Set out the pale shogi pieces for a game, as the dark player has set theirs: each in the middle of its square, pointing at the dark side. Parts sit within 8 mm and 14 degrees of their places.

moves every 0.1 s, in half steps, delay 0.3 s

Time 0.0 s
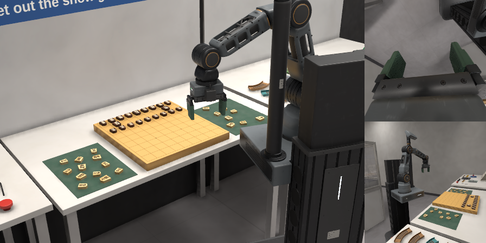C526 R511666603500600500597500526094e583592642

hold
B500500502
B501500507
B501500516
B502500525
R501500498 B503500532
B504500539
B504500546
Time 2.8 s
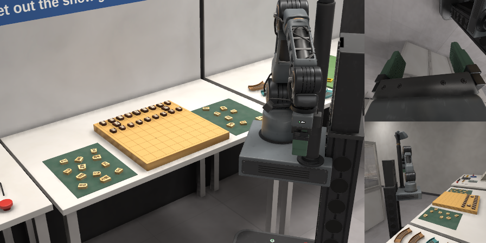C526 R580666548500600500524500597094e580592629

B504501553
B504501547
B504500541
B503500533
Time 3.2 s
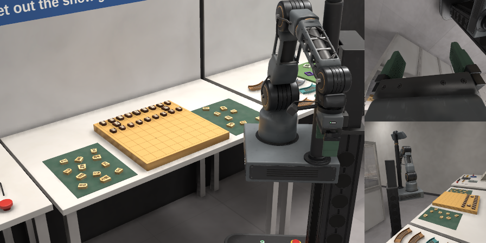C526 R595666547500600500507500600094e581592628

B502500525
B501500518
R497500501 B501500510
hold
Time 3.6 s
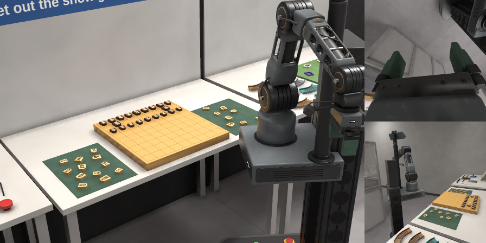C526 R605666548500600500495500600094e582592626

hold
hold
hold
R475506513500502500460
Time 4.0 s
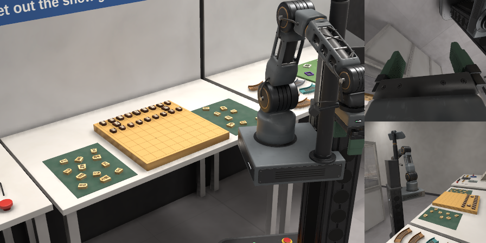C526 R608666548500600500491500600094e582592626

R448512528500504500460
R416518546500506500460
R398524555500508500500
R387528560500510500500
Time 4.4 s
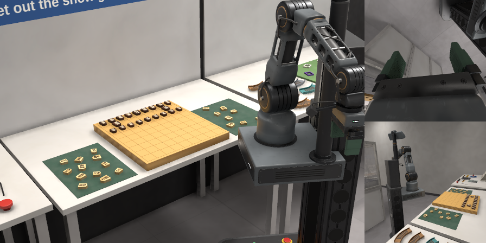C526 R605667550500600500492500600094e582592627

R387526560502510501500
R385528559501510503460
R385528559501508503461
R383530563501508503500
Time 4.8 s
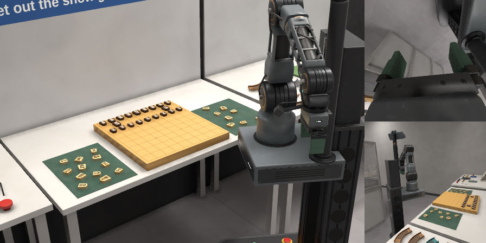C526 R583672561501600500499500600086e577590638

R383528563502510501500
R387528560502510501500
R385530559501510503500
R387532560501508503500
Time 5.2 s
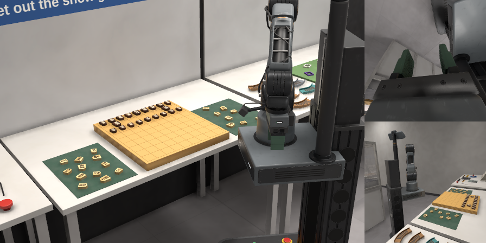C526 R556679575501600500506500600046e577590648

R385532559501508503500
R385532559502510501500
R384530561502510501500
R384532561502510501500
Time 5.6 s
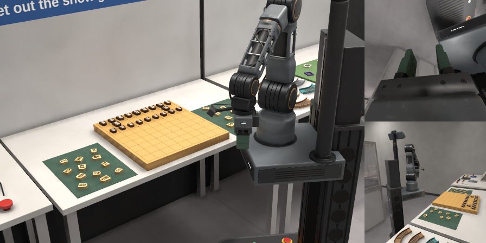C526 R536685586501600499512500599043e577590647

R384534558501510503500
R384536558501508503500
R385534559501508503500
R384536561502510501500
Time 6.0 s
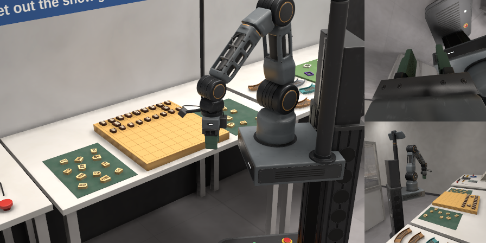C526 R509692601501600499520500598043e565591638

R383538560502510501500
R383540560502508501500
R385542559501508503500
R387544558501510503500
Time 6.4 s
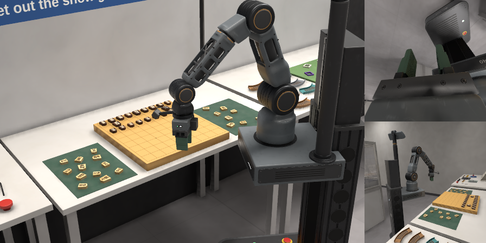C526 R488699611501600500525500597043e552594636

R388546556501510503500
R389548557502510501500
R389552557502508501500
R391558554501508503500
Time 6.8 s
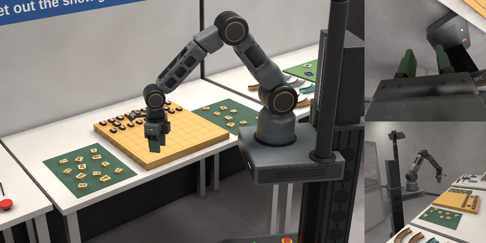C526 R462709625501600500533500595043e528606637

R394564553501510503500
R405570548500510500500
R422574540500508500500
R448568526501508503500
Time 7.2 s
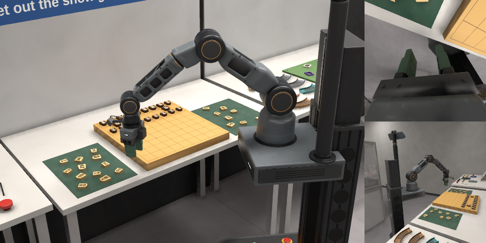C526 R440720637500600500539500592043e511624641

R470556514501506503500
R486532503
hold
hold
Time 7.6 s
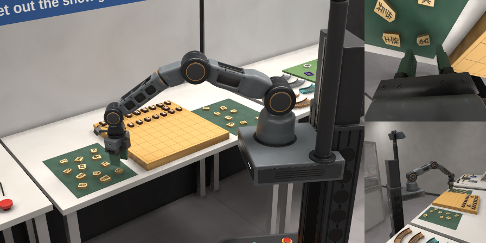C526 R429734643501600500544500590043e502641644

hold
R500500500
R500502500
R498514499
R497528498
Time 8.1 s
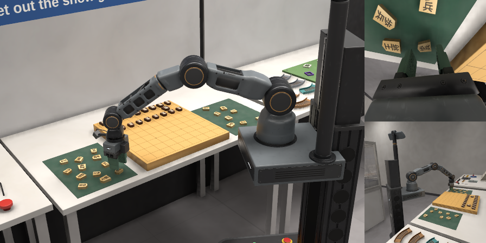C526 R428736643500600500544500590043e502643644

R497532501
R499526502500500500479
R500516500
R500510500
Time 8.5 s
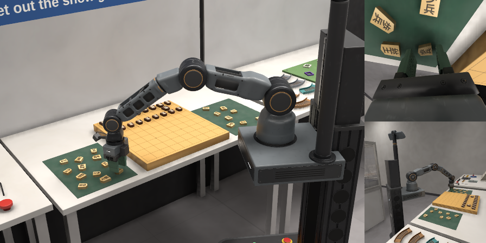C526 R428740643500600500544500590043e501646644

hold
hold
hold
hold
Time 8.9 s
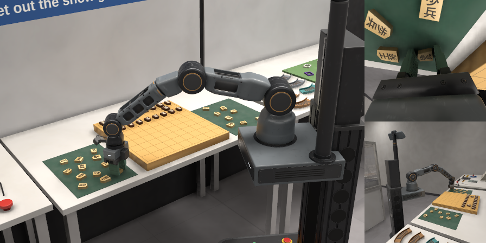C526 R428742643500600500544500590030e500648644

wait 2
R499474497
R501450498500502500500
R507436507500518500500
R517438521500536500500
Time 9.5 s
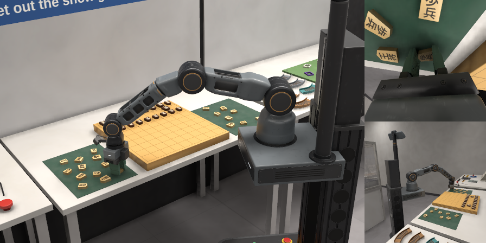C526 R428742643500600500544500590029e500648644

R532442542500558500500
R547452559500572500500
R559474571500578500500
R563490576500580500500
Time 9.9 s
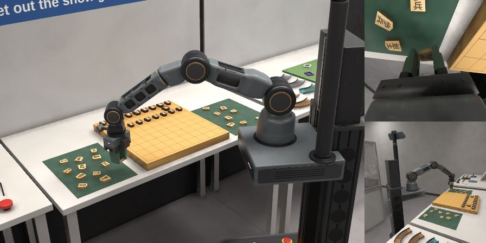C526 R430729645499600500559500581029e503639645

R563500579499580497500
R563500579499580497500
R564500577500580500500
R563500576502578501500
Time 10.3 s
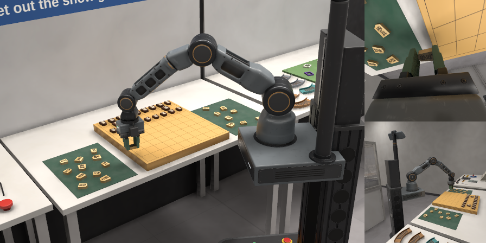C526 R442724660499600500593501537029e510626652

R564500577501580498500
R562502578501580498500
R558504573500578500500
R553508565500576500500
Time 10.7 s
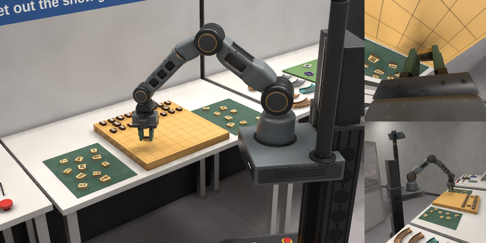C526 R457724679500600500596500472029e518618662

R541512550500566500500
R528514535501550498500
R514510519501528498500
hold
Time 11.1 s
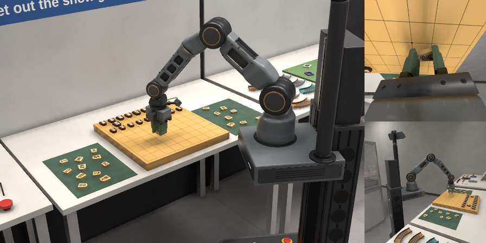C526 R468726692500600500568500427029e523615669

hold
hold
R499514502
R498526503
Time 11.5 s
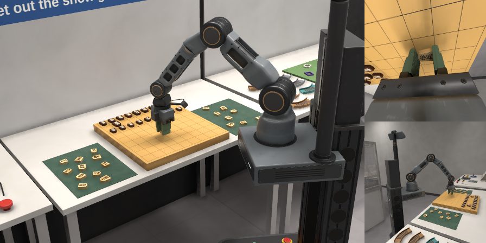C526 R469727694500600500559500419029e523616670

R499530502
R499524502
R500516500
R500510500499502502510
R500504500499502502509
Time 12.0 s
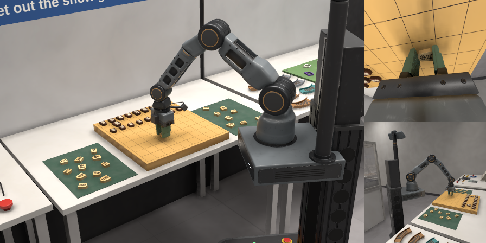C526 R469731695501600500559500419029e521618671

R500502500500500500500
hold
hold
hold
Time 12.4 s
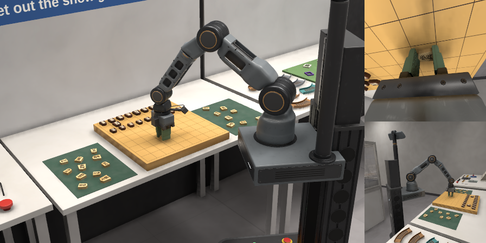C526 R469734695500600500558500419029e520620672

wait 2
R501478498
R502458504
R514454526500492500500
R530466553500484500508
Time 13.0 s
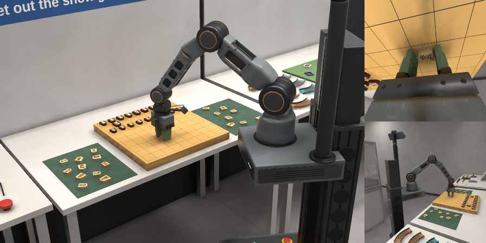C526 R469734695500600500559500419038e520619671

R547482583500476500500
R555490602500472500500
R560498610500468500500
R561500611501468498500
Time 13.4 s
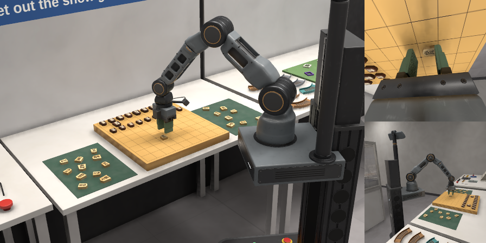C526 R472726700500600500563500422038e525615673

R563500610501468498500
R561500608500468500500
R561500611500466500500
R561500611503466499500
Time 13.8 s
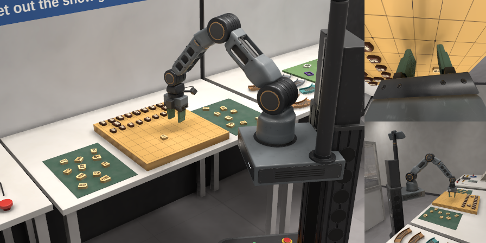C526 R484725722500600500578500438046e531616683

R561500611503468499500
R561500611500468500500
R560502610500468500500
R559508607501468498500
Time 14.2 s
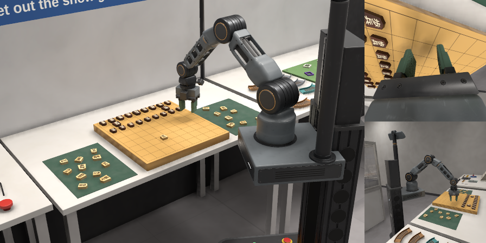C526 R497725745500600500591500458046e538620694

R556524601501468498500
R547540585500468500500
R531548556502472501500
R515546529503480499500
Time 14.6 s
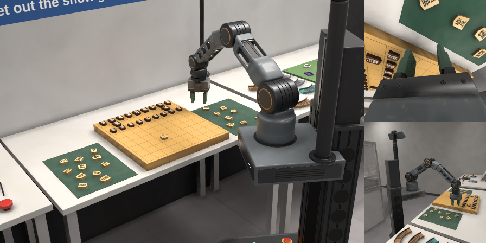C526 R510725768500600500598500480046e544629706

R503528509503488499500
R498512503
hold
hold
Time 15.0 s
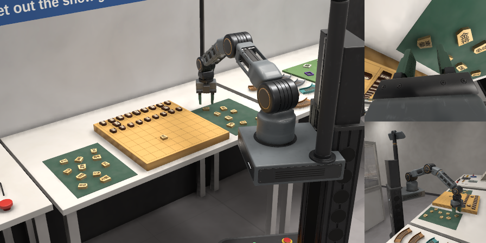C526 R517734781500600500600500500046e547642714

hold
hold
R500512500500502500500
R499524502
R499530502
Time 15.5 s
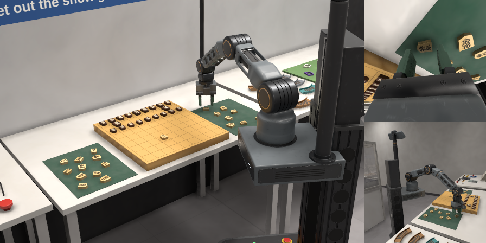C526 R517736781500600500600500502046e547643714

R497524501500500500479
R498516499
R500508500
hold
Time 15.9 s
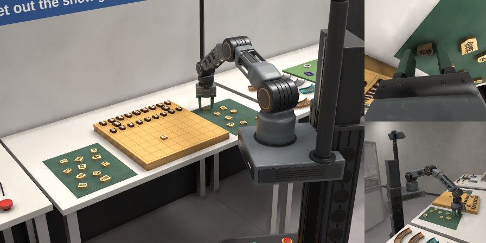C526 R517740782500600500600500501046e546647715

hold
hold
hold
hold
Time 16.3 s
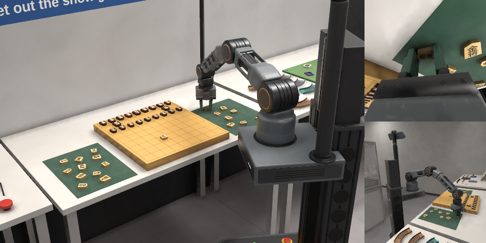C526 R517742782500600500600500501032e546648715

R498500499
hold
R498500499
R498500499
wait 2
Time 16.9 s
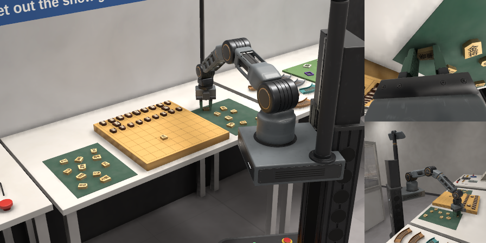C526 R517742782500600500600500501032e546648715

hold
R500474500
R501448498
R503430485500510500500
R506432466498520499500
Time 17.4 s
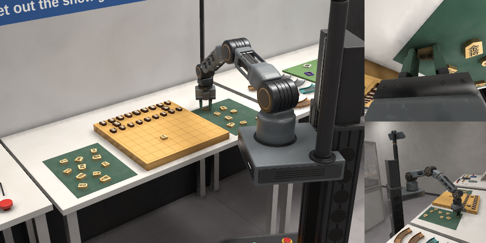C526 R517742781500600500600500501032e546646715

R510440430500530500500
R514458397500538500500
R517478375499544502500
R517494371497544501500
